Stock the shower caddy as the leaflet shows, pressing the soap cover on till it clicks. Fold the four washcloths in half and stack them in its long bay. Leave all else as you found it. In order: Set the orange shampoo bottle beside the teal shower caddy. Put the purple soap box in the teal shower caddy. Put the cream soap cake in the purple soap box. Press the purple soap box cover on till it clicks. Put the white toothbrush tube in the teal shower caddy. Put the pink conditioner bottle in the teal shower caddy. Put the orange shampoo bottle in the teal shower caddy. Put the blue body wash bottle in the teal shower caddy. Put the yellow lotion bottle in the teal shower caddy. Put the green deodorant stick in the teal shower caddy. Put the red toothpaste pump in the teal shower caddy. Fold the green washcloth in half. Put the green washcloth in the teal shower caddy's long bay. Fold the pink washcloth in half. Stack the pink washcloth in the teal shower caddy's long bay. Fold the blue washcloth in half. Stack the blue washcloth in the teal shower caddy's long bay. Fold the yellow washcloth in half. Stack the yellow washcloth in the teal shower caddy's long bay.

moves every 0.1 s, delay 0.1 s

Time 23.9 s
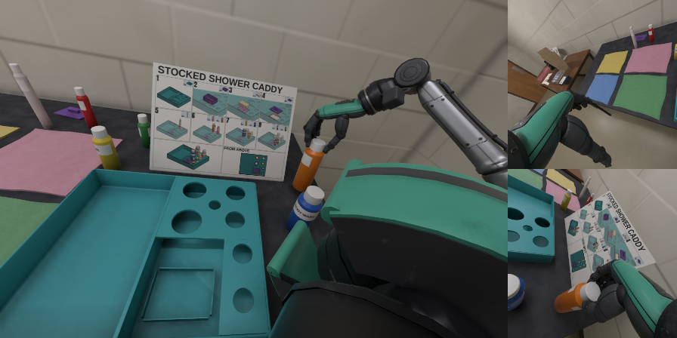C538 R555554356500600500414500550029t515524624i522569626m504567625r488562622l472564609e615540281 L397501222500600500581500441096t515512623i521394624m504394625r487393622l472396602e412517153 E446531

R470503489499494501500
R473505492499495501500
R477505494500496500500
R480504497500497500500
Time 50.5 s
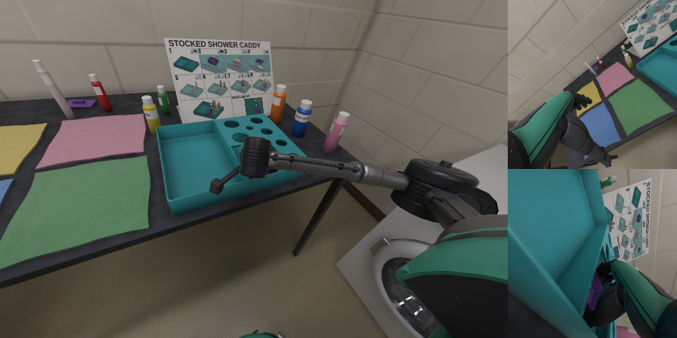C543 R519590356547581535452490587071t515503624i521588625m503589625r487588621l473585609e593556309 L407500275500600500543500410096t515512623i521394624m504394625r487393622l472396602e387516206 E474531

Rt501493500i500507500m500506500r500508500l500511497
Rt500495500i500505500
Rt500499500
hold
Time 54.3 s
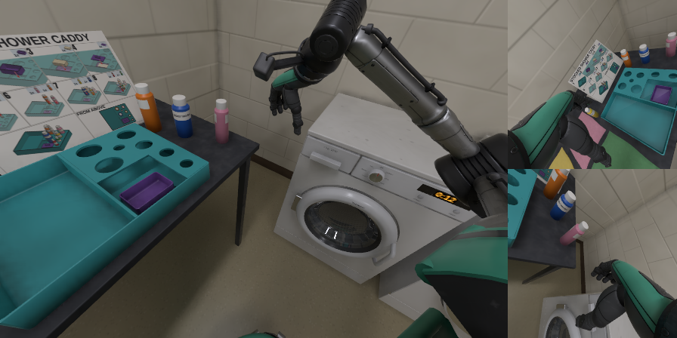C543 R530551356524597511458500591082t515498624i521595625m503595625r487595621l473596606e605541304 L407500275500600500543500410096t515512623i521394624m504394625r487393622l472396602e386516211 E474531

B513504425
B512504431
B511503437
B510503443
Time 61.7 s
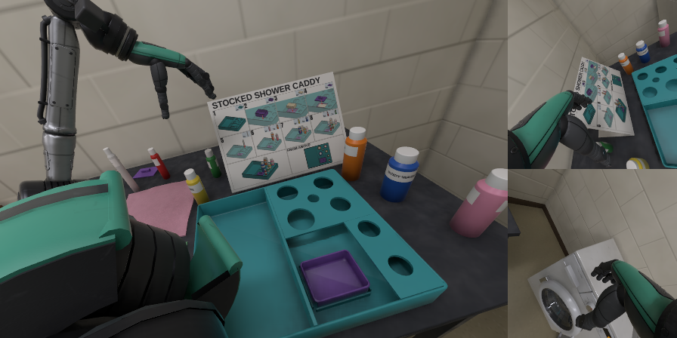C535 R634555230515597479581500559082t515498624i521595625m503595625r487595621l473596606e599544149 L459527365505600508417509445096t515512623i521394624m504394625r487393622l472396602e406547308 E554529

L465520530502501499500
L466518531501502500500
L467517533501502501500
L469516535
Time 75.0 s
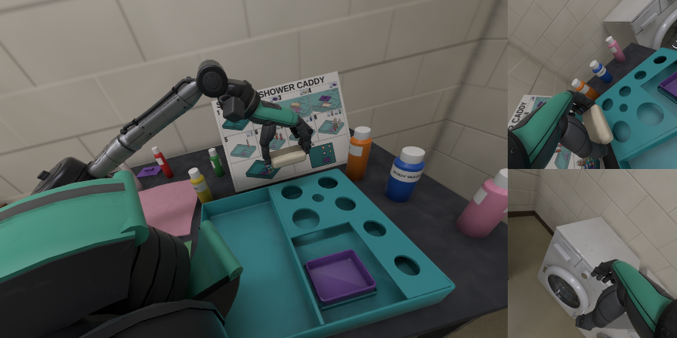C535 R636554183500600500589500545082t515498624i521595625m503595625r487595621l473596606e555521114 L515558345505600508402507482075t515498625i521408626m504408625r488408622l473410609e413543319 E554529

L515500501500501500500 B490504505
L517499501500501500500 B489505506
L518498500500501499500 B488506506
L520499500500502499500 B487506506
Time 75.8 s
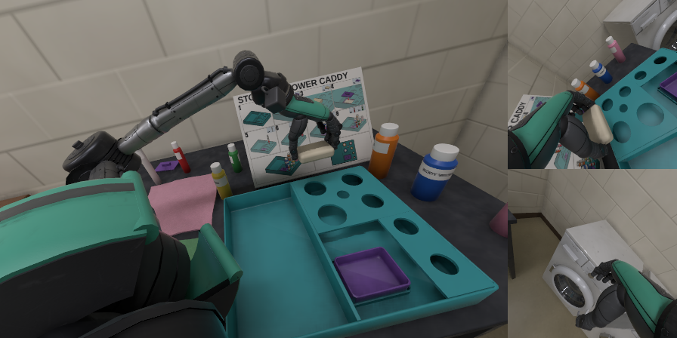C535 R637554183500600500589500545082t515498624i521595625m503595625r487595621l473596606e555521114 L532558345506600507401507486075t515498625i521408626m504408625r488408622l473410609e425536330 E554529

L524499500 B485507508
L523499500500502499500 B485507508
L522499500 B485507508
L522499500500501500500 B485507507
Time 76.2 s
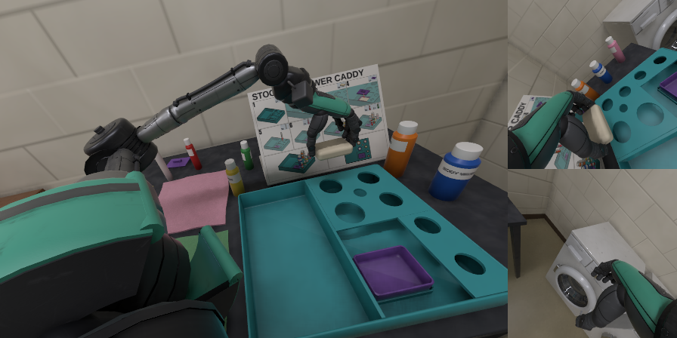C535 R636554183500600500589500545082t515498624i521595625m503595625r487595621l473596606e555521114 L542558345506600508401507488075t515498625i521408626m504408625r488408622l473410609e434534336 E554529

L521500499500501500500 B486507507
L521499499501502500500 B487507507
L520500500 B487506507
L518500500500501499500 B488505506
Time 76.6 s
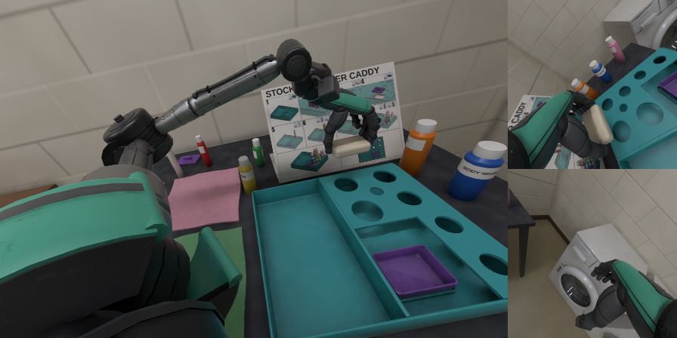C535 R637554183500600500589500545082t515498624i521595625m503595625r487595621l473596606e555521113 L551558345506600508401506490075t515498625i521408626m504408625r488408622l473410609e442531339 E554529

L515499499500501499500e512493505 B490505505
L514498499 B491505504
L512499500500501500500 B492504504
L510501500 B493503504
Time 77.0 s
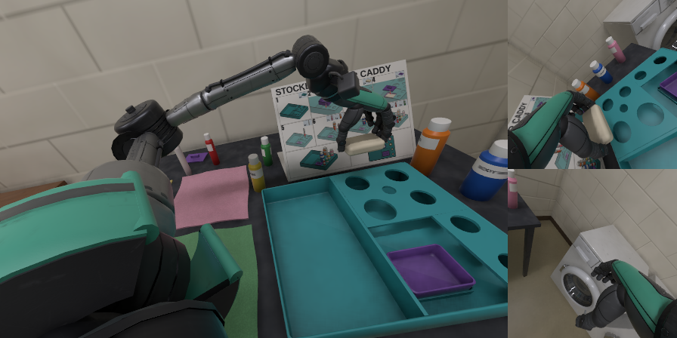C535 R637554183500600500589500545082t515498624i521595625m503595625r487595621l473596606e555521114 L557558345506600508401507492075t515498625i521408626m504408625r488408622l473410609e448529341 E554529

L508499499 B495502503
L506499499 B496502502
hold
L501500500
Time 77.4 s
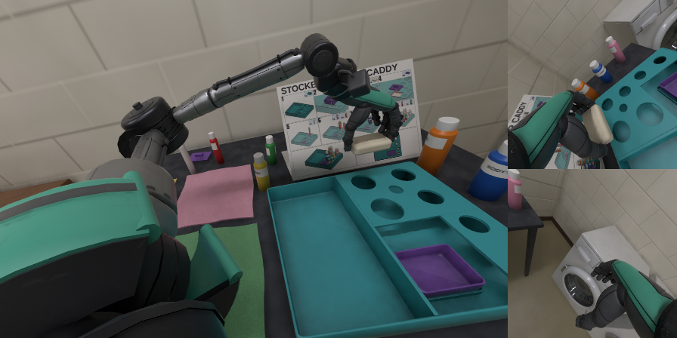C535 R637554183500600500589500545082t515498624i521595625m503595625r487595621l473596606e555521114 L560558345506600508401507492075t515498625i521408626m504408625r488408622l473410609e450529342 E554529

L502500500 B499501501
L505500499500501500500 B498502501
L506499498 B496503502
L509498498 B495504503
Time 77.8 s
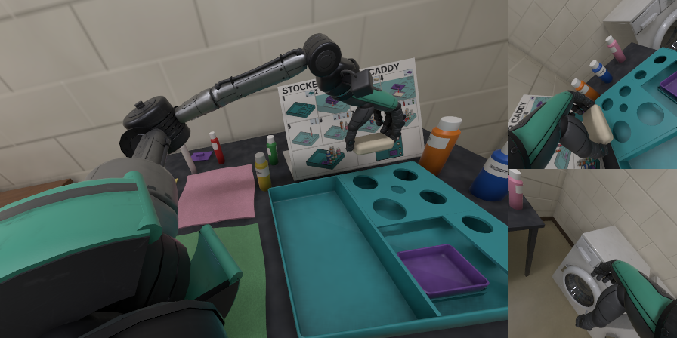C535 R636554183500600500589500545082t515498624i521595625m503595625r487595621l473596606e555521114 L561558345506600507400507493075t515498625i521408626m504408625r488408622l473410609e451528342 E554529

L511499498 B493505504
L513499497500501500500 B492505504
L516500496 B491506505
L518499496500501499500 B491508506
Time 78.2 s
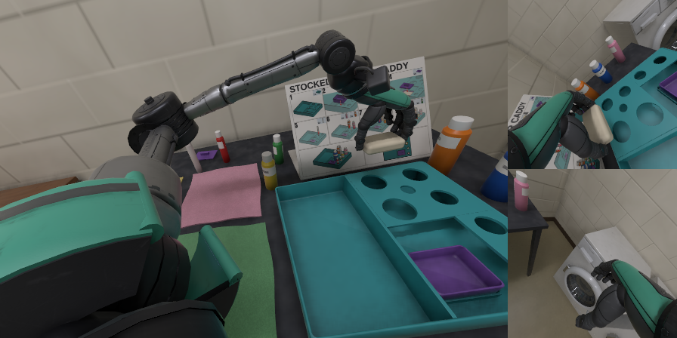C535 R636554183500600500589500545082t515498624i521595625m503595625r487595621l473596606e555521114 L567558344506600507400507494075t515498625i521408626m504408625r488408622l473410609e457527343 E554529

L519500496500502499500 B489509506
L519499497 B488509507
L520499495501501500500 B488509507
L522498494501501500500 B488509507
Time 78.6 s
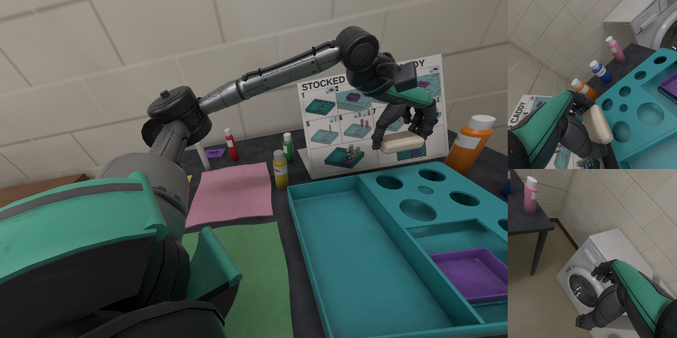C535 R637553183500600500589500545082t515498624i521595625m503595625r487595621l473596606e555521114 L576558342507600507400507496075t515498625i521408626m504408625r488408622l473410609e466526343 E554529

L524500494500502500500 B487510507
L523499495e522493498 B486510508
L522499495500501499500 B486510508
L522498494500501499500 B487510508
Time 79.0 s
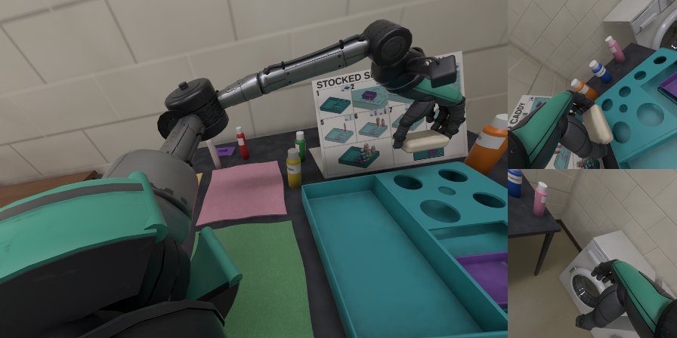C535 R636553183500600500589500545082t515498624i521595625m503595625r487595621l473596606e555521113 L586558340507600507400507498075t515498625i521408626m504408625r488408622l473410609e475524343 E554529

L522499493500502500500t501479500r499503500 B488510507
L522500495 B488509507
L521500495501501500500 B488509507
L518499495501501499500 B489509506
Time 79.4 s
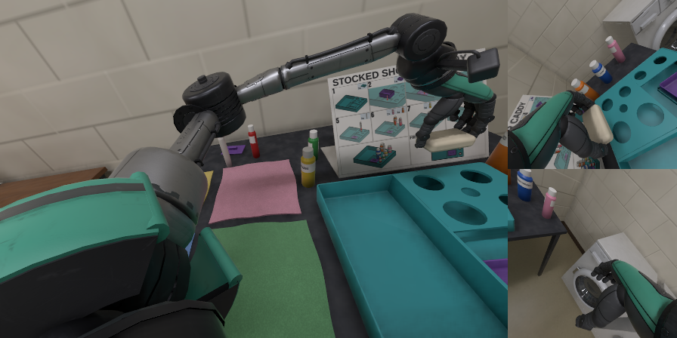C535 R636554183500600500589500545082t515498624i521595625m503595625r487595621l473596606e555521114 L595558337506600507400506500075t516498625i520408626m504408625r487408622l473410609e485523341 E554529

L516498495500501499500 B490508505
L515499496500501499500 B491507505
L514500496500501500500 B492506505
L512500496500501500500 B493505504
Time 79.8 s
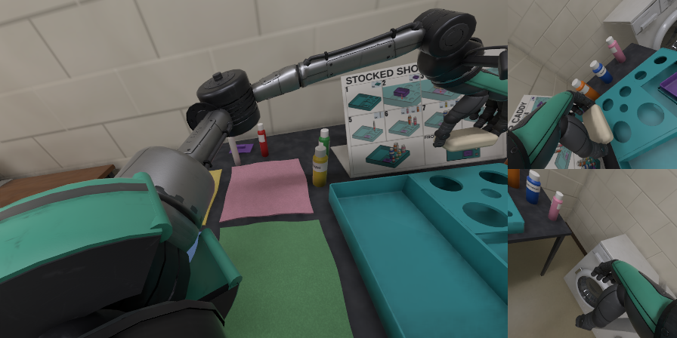C535 R637553183500600500589500545082t515498624i521595625m503595625r487595621l473596606e555521114 L602558335507600507400507502075t516498625i520408626m504408625r487408622l473410609e491523339 E554529

L509500497t499480499i501511500 B494504503
L507499498 B496503502
L504499499 B498502502
L503500499
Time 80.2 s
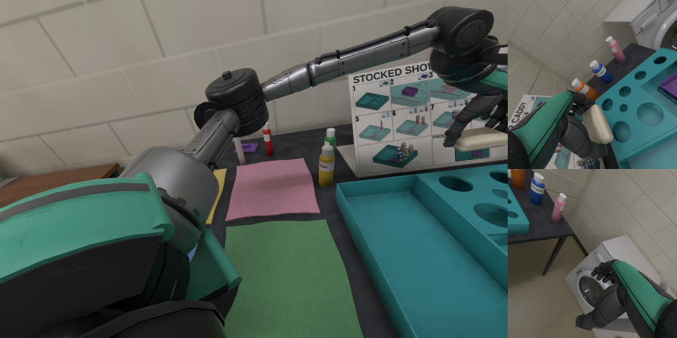C535 R637553183500600500589500545082t515498624i521595625m503595625r487595621l473596606e555521114 L605558335507600507400507502075t515498624i521408625m504408625r487408622l473410609e495524338 E554529

L501500500
hold
hold
E499500
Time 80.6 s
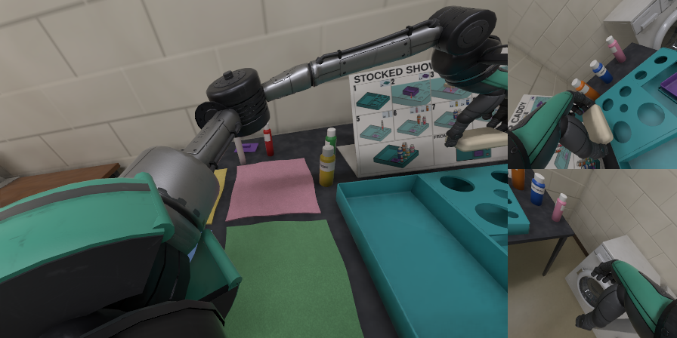C535 R636554183500600500589500545082t515498624i521595625m503595625r487595621l473596606e555521114 L605558334507600507400507502075t515498624i521408625m504408625r487408622l473410609e494524338 E554529

E487502
L500500500 E460505
E426509
E395512
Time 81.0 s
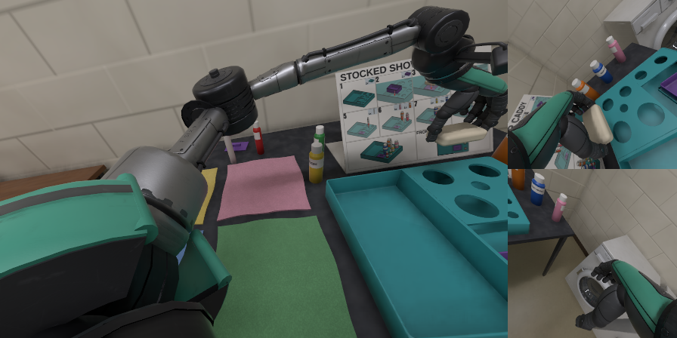C538 R642553201500600500583500556082t515498624i521595625m503595625r487595621l473596606e570520121 L591557347506600508401507489075t515498624i521408625m504408625r487408622l473410609e480523336 E547530

E375515
E371515
Li500511501r501503500 E383514
E410511
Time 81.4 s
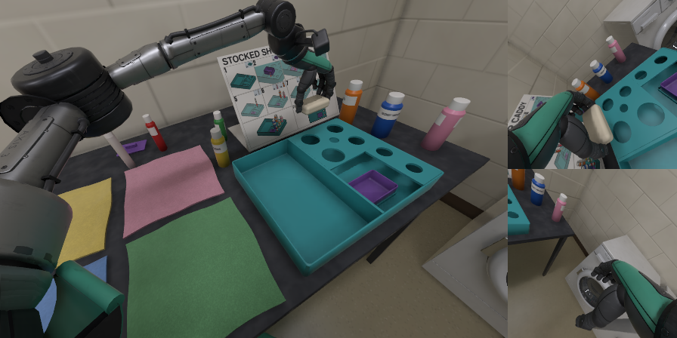C545 R638550274500600500544500590082t515498624i521595625m503595625r487595621l473596606e616517169 L521555375502600510420507441075t515498624i521408625m504408625r487408622l473410609e431520310 E517533

E445507
hold
hold
hold
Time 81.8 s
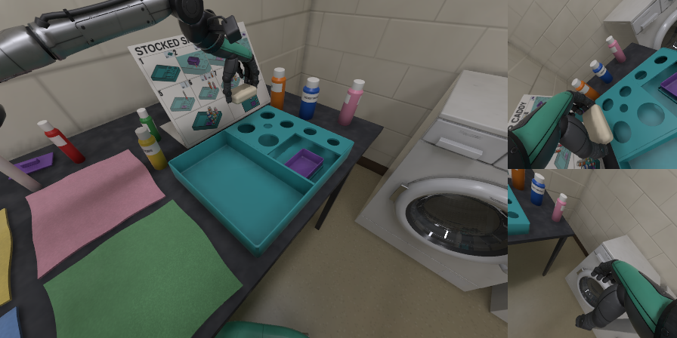C547 R628549297500600500527500596082t515498624i521595625m503595625r487595621l473596606e625516190 L494554375500600510432507427075t515498624i521408626m504408625r488408622l473410609e418519295 E506534

hold
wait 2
L513499489500500501500
L526500479
L536502472501501502500
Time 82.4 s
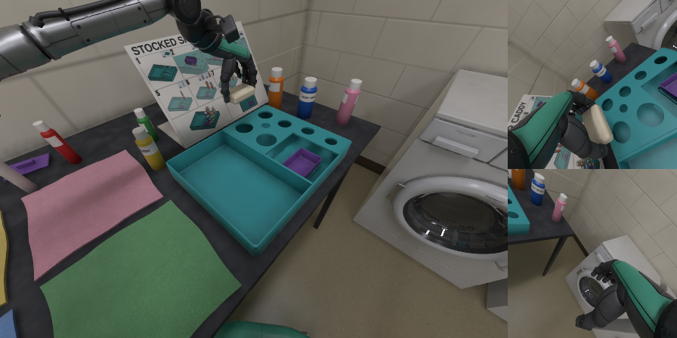C547 R628549298500600500526500596082t515498624i521595625m503595625r487595621l473596606e625516190 L498554372499600510432507427075t515498624i521408626m504408625r488408622l473410609e419518295 E506534

L539504470501501502500
L539506468501501503500e515490504
L538508468501501503500
L537510468501501502500
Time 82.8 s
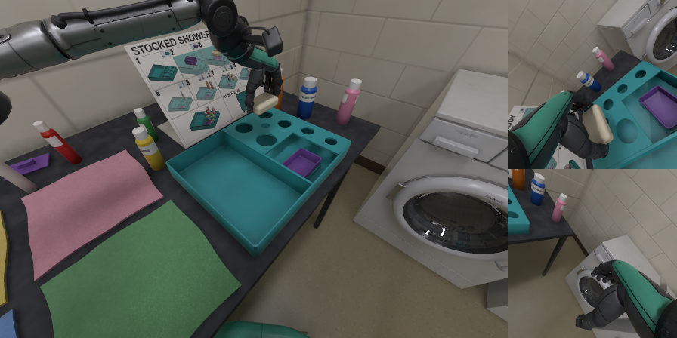C547 R628549298500600500526500596082t515498624i521595625m503595625r487595621l473596606e625516191 L513556360496599511431505428075t515498624i521408626m504408625r488408622l473410609e425515297 E506534

L536513468501501502500
L533516470501501502500
L530518473501500502500e521498505
L523521479e517500504
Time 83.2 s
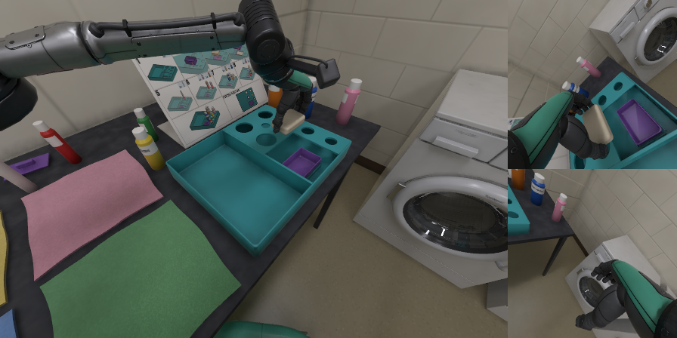C547 R628549298500600500526500596082t515498624i521595625m503595625r487595621l473596606e625516191 L528562347493599513430504429075t515498624i521408626m504408625r488408622l473410609e434514300 E506534

L518523483e514505504
L513523487e511508504
L510518490e508507503
L505511495e503503501
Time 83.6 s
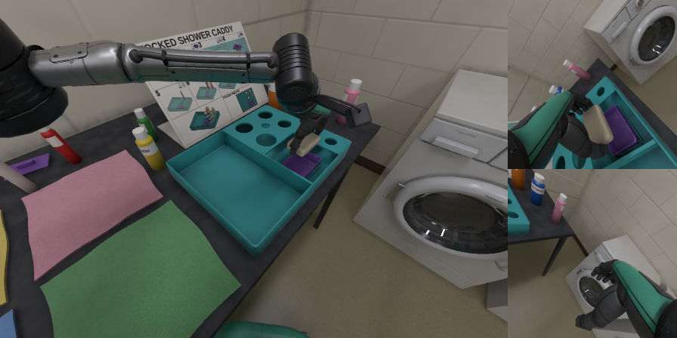C547 R628549298500600500526500596082t515498624i521595625m503595625r487595621l473596606e625516191 L536572340492599513430504428075t515498624i521408626m504408625r488408622l473410609e439517301 E506534

hold
hold
hold
L499503502500500498500
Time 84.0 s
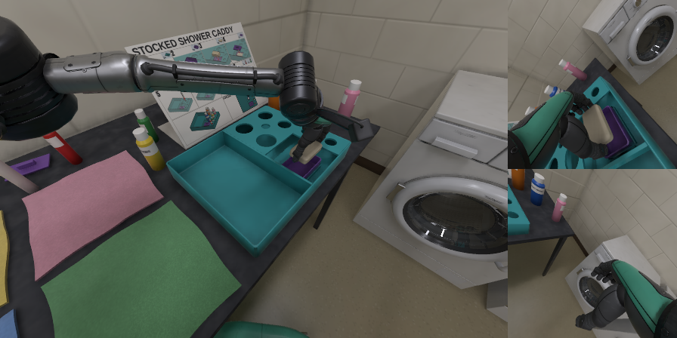C547 R628549298500600500526500596082t515498624i521595625m503595625r487595621l473596606e625516191 L537574340492599513430504429075t515498624i521408626m504408625r488408622l473410609e439517302 E506534

L499508504499500497500t501480500i499511501
L499511504498500496500
L499511503498500495500
L498511502499500496500
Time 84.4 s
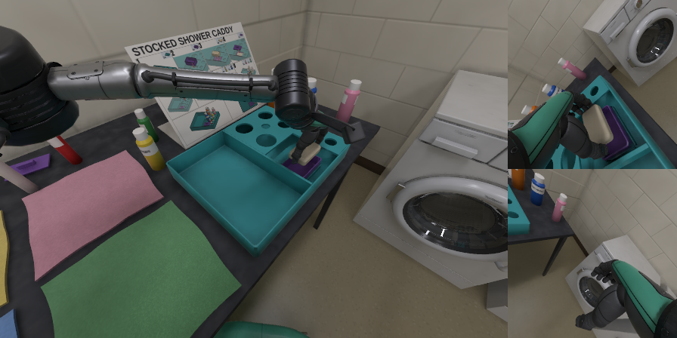C547 R628549298500600500526500596082t515498624i521595625m503595625r487595621l473596606e625516191 L536578341497599511430506429075t516498624i521408626m504408625r487408622l473410609e437521302 E506534

L499510501
L500509500500499499500
L500508499
L500507499
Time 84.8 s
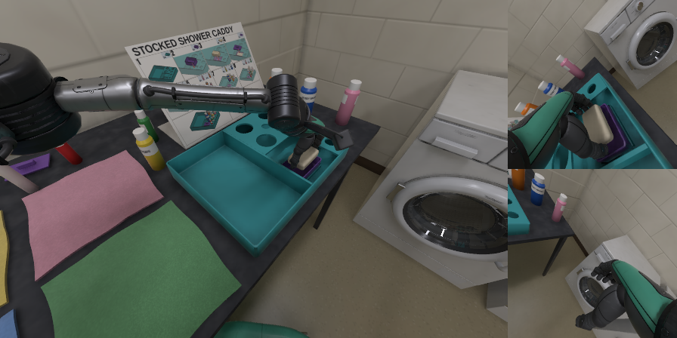C547 R628549298500600500526500596082t515498624i521595625m503595625r487595621l473596606e625516191 L536582341500599511431508428075t516498624i520408626m504408625r487408622l473410609e436524302 E506534

L500505500
L500503500
hold
hold
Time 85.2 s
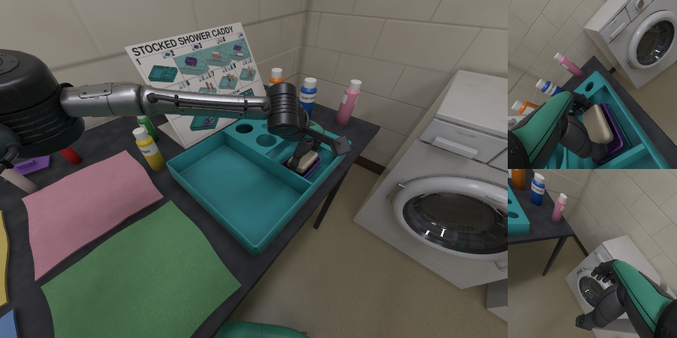C547 R628549298500600500526500596082t515498624i521595625m503595625r487595621l473596606e625516191 L536584341500599511431508428075t516498624i520408626m504408625r487408622l473410609e436525302 E506534

hold
Lt499490500i500506500m500503500r500502500
Lt499500500i500501500m500501500r500500501
Lt500501500i500499500m500499500r500499500l500499500
Lt500501500i500498500m500498500r500498500l500498499
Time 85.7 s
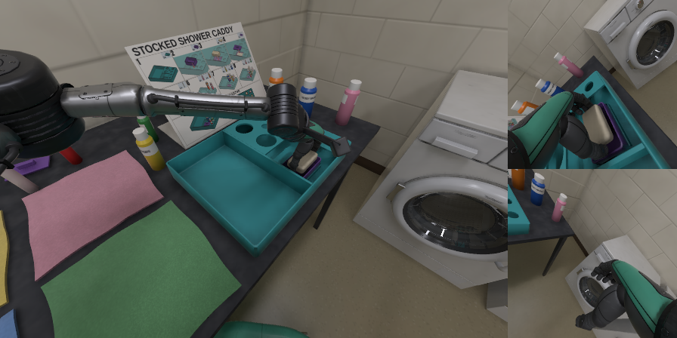C547 R628549298500600500526500596082t515498624i521595625m503595625r487595621l473596606e625516191 L536584341500599511431508428078t516499624i520407626m504407625r487407622l473410609e436525302 E506534

Lt500502500i500498500m500497500r500497500l500497499
Lt500503500i500497500m500497500r500497500l500496499
Lt500505500i500496500m500496500r500496500l499495498
Lt500506500i500498501
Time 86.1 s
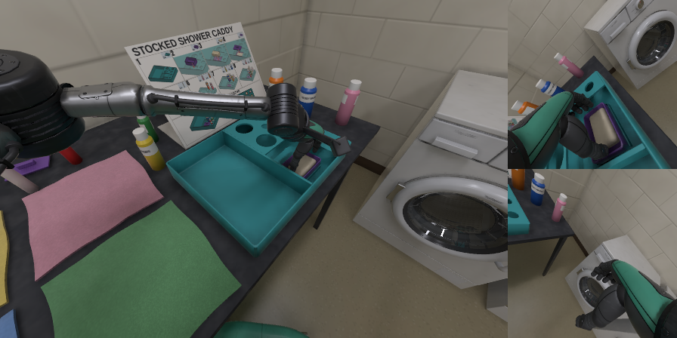C547 R628549298500600500526500596082t515498624i521595625m503595625r487595621l473596606e625516191 L536584341500599511431508428081t516499625i521403626m504403625r487404622l473408608e436525302 E506534

Lt500507499i500501500
Lt500508499i500503500m500499500
Lt500509499
hold
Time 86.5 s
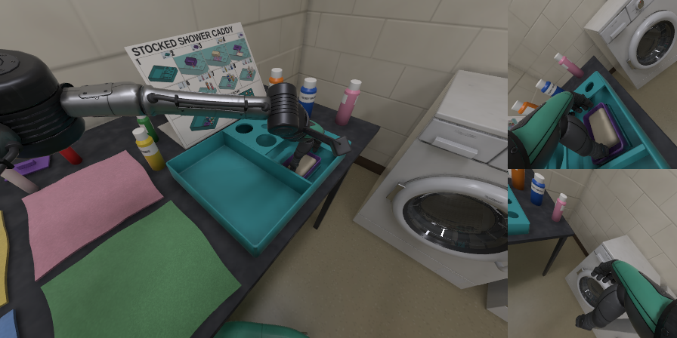C547 R628549298500600500526500596082t515498624i521595625m503595625r487595621l473596606e625516191 L536584342500599511431508428083t516502625i521405626m504403626r487402622l473409608e436525302 E506534

Lt501508498
Lm500499500
hold
hold
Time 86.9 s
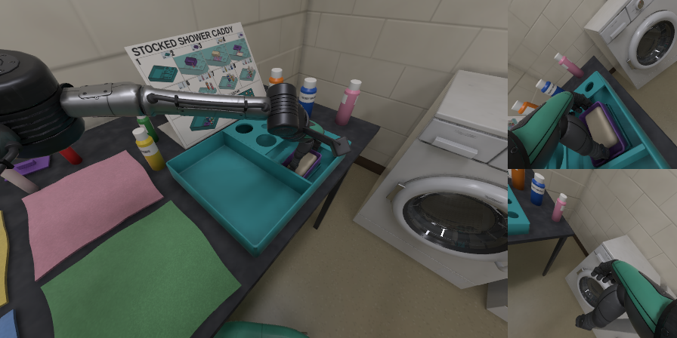C547 R628549298500600500526500596082t515498624i521595625m503595625r487595621l473596606e625516191 L536584341500599511431508428086t516504625i521405626m504402626r487402622l473409608e436525302 E506534

L500490499t500506498m500499500
L500475500e499486498
L499463501499499500500t500503499r500499500l499495498e498481497
L496458502499497499500t499497501i500498500l499494497e497481496
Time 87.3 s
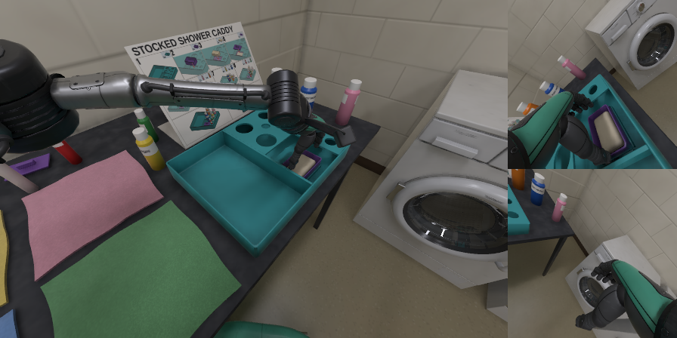C547 R628549298500600500526500596082t515498624i521595625m503595625r487595621l473596606e625516191 L536575341500599511432508428091t516509623i521405626m504401626r487402622l473408608e436520301 E506534

L488459504498495499500l499494497
L478463506497493499500l499494498
L472471507496493499500t500498501i500499500
L470477508497493499500
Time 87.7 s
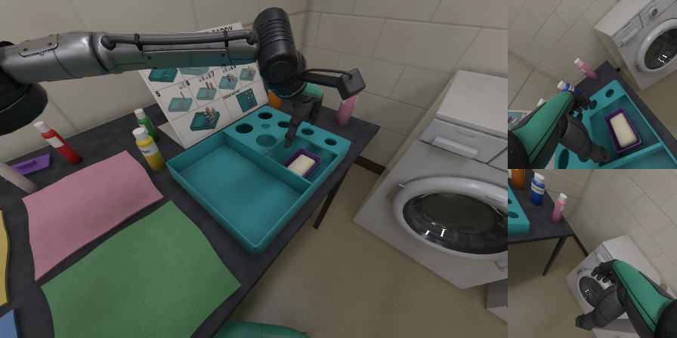C547 R628549298500600500526500596082t515498624i521595625m503595625r487595621l473596606e625516191 L528560344501600507438506421089t515506624i521402626m504401626r487401622l472402606e430515299 E506534

L470484508498494499500t500499500
L472488507498496500500e481496492
L475491506498497500500e484495492
L479493506498497500500
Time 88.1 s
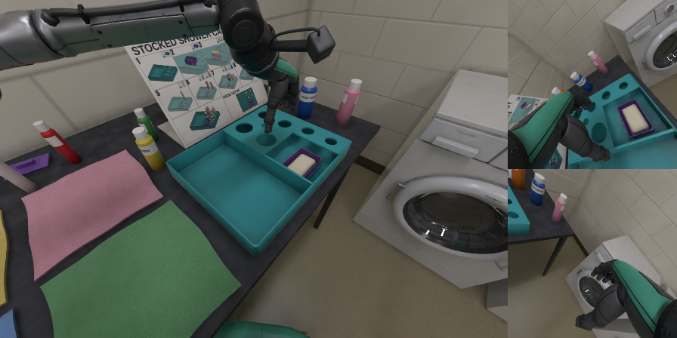C547 R628549298500600500526500596082t515498624i521595625m503595625r487595621l473596606e625516191 L516554346502600504444504417088t515505624i521402626m504401626r487401622l472401605e421513295 E506534

L487495504
L495500501499499500500
hold
L500500500
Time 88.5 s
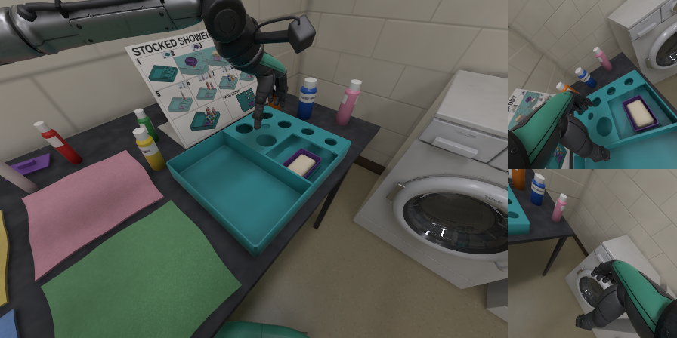C547 R628549298500600500526500596082t515498624i521595625m503595625r487595621l473596606e625516191 L513554347502600503446503416088t515505624i521402626m504401626r487401622l472401605e419513294 E506534

Lt500498500i500499500l500498499
L488495500500498500500t500492500i500505500m500506500r500506500l500502501
L473490500500495500500t500487500i500510500m500511500r500511500l501506503
L461485501500493499500t500488500m500511500r500511500
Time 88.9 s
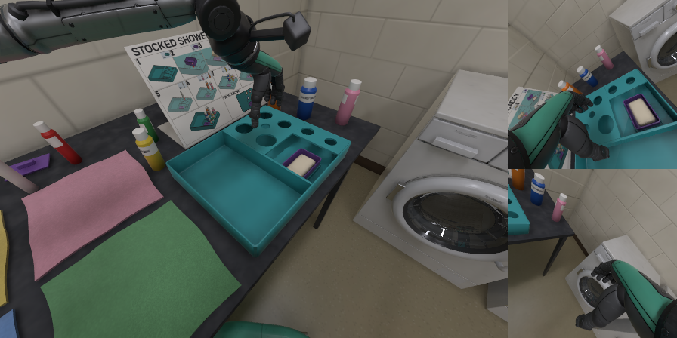C547 R628549298500600500526500596082t515498624i521595625m503595625r487595621l473596606e625516191 L508552348502600503449503414076t516498624i521407626m504407626r487406622l472402606e415513292 E506534

L455483501499492499500t499488500i500509499m500512500r500511500l501508503
L452483501499492499500t499490500i500509500m500512500r500512500l500510502e472499479
L452485500499491500500t500496500i500511500m500506500r500506500l500510501e473499478
L452486500499491500500t500497500i500505500m500506500r500505500e474501477
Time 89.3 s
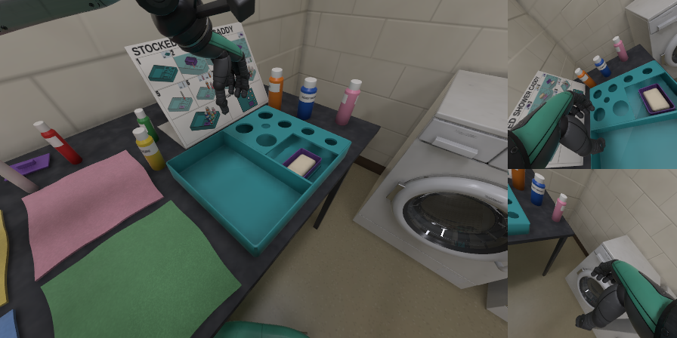C547 R628549298500600500526500596082t515498624i521595625m503595625r487595621l473596606e625516191 L488545348503600502460503409051t515485624i521419626m504420626r487420622l473415609e403513283 E506534

L451486500499491500500t500498500i500505500r500503500l500505500
L451486499498491500500t500497500i500501500l500504500
L451487498498491500500t500501500r500501500l500501500
L451488499499492500500t500499500i501501500l500501500
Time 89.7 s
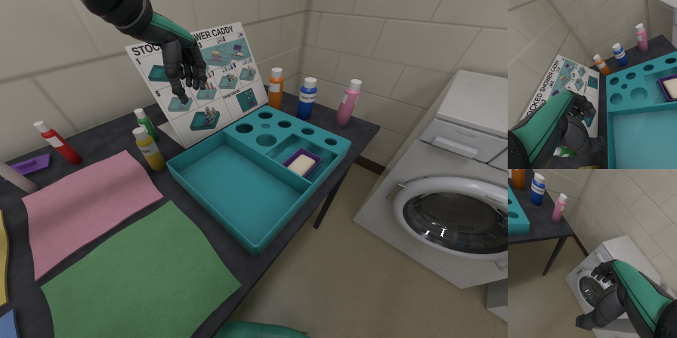C547 R628549298500600500526500596082t515498624i521595625m503595625r487595621l473596606e625516191 L467539347504600501472502404046t515484624i520422626m504423626r487423622l473420609e393516274 E506534

L451489500499492500500l500501500
L451490499499491499500
L450492498499491499500
L450494498499491500500e488505478
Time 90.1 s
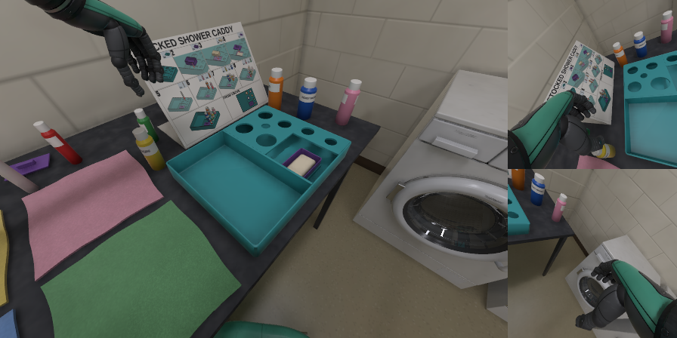C547 R628549298500600500526500596082t515498624i521595625m503595625r487595621l473596606e625516191 L446535347505600500485501401045t515483624i521423626m504423626r487422622l473421609e386519264 E506534

L450494498499491500500
L449495497499491500500
L449496496499491499500
L449498494499492499500
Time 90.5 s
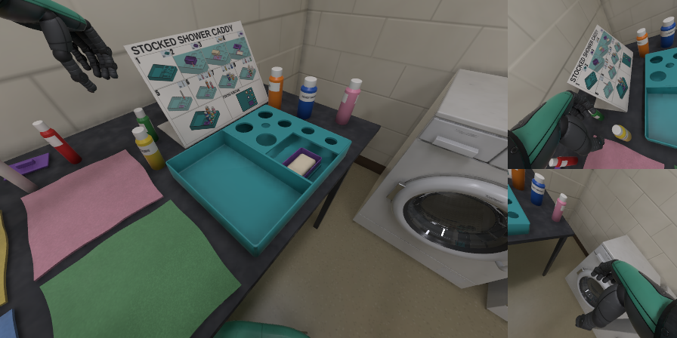C547 R628549298500600500526500596082t515498624i521595625m503595625r487595621l473596606e625516191 L424533345506600500498500400045t515483624i521423626m504423626r487422622l473421609e382522255 E506534

L449497493500492499500
L450497493500492499500
L451497492499492499500
L450498492499492499500
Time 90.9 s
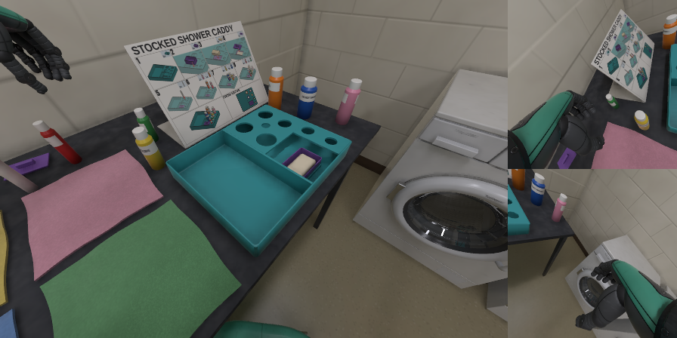C547 R628549298500600500526500596082t515498624i521595625m503595625r487595621l473596606e625516191 L403532342509600500510499400045t515483624i521423626m504423626r487422622l473421609e379526248 E506534

L449498492500492499500
L449498492500493499500
L449498493499493498500
L450498493499492498500
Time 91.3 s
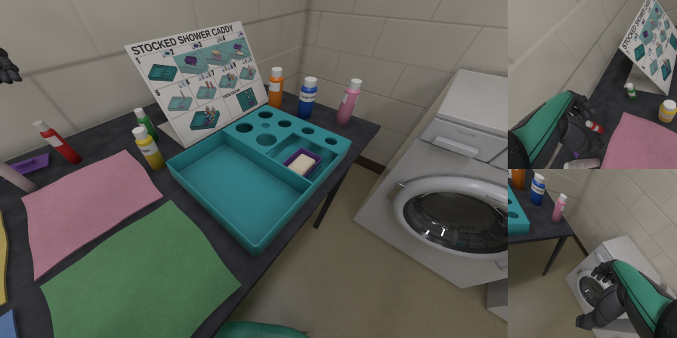C547 R628549298500600500526500596082t515498624i521595625m503595625r487595621l473596606e625516191 L381531339511599500521498402045t515483624i521423626m504423626r487422622l473421609e378528244 E506534

L450499494500491499500
L450499496500491499500
L450499499500491499500
L452503504499492499500
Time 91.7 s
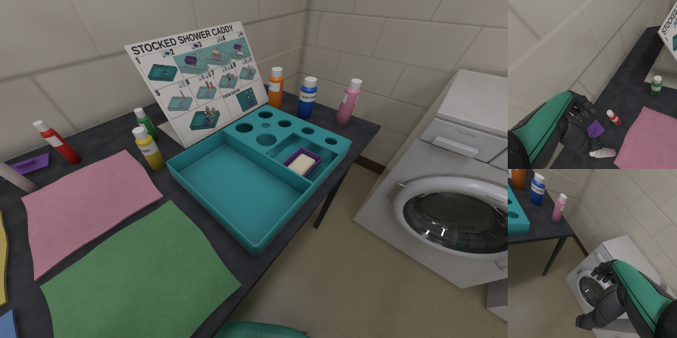C547 R628549298500600500526500596082t515498624i521595625m503595625r487595621l473596606e625516191 L360531337514599502533497406045t515483624i521423626m504423626r487422622l473421609e378527245 E506534

L453508509499493500500
L457517512499494500500e506490518
L460527512499495500500e507491517
L465534511499495500500
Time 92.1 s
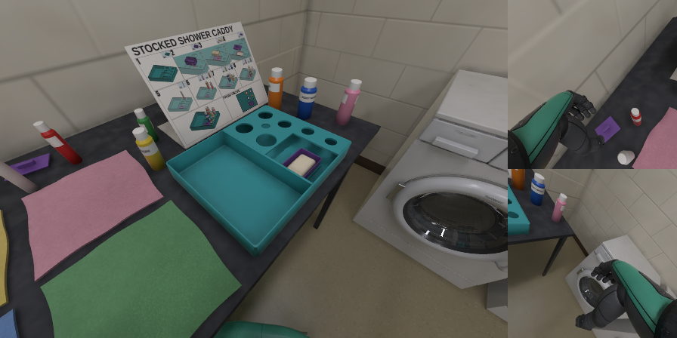C547 R628549298500600500526500596082t515498624i521595625m503595625r487595621l473596606e625516191 L341538341516599501541494409045t515483624i521423626m504423626r487422622l473421609e381524253 E506534

L471539510499495501500
L481544510500496501500
L490548508
L497548505
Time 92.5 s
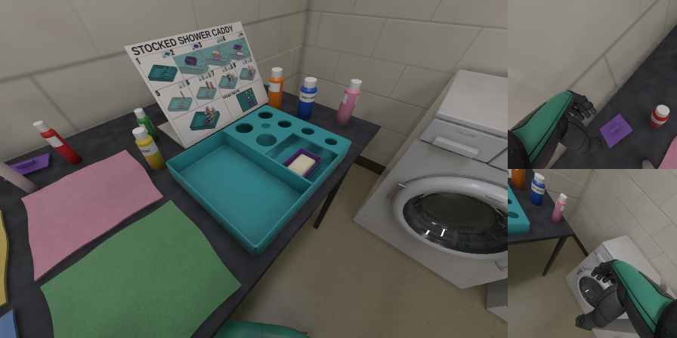C547 R628549298500600500526500596082t515498624i521595625m503595625r487595621l473596606e625516191 L332556345516599500546493411045t515483624i521423626m504423626r487422622l473421609e382526256 E506534

L500546505
L502542505
L503538505500500500500
L503531504
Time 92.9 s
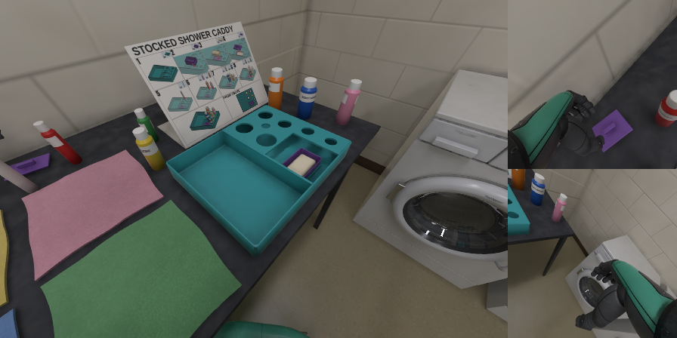C547 R628549298500600500526500596082t515498624i521595625m503595625r487595621l473596606e625516191 L332575347516599500546493411045t515483624i521423626m504423626r487422622l473421609e381531255 E506534

L503525504
L503515503
L501506501
hold
